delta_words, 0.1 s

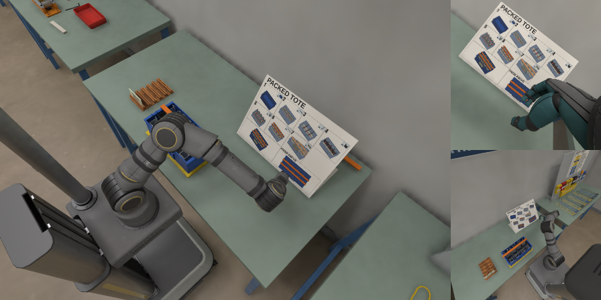R 174 878 403, -9 98 20, 73 -8 68, 34, tips 13 16 105, 18 62 106, 4 62 106. Base. Camera 1031, 0 85 52, 100 0 0

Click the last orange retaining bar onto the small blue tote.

R right 10 down 2 near 10 tipaway 0 close 1t500500500i500500500m500500500 B500500500
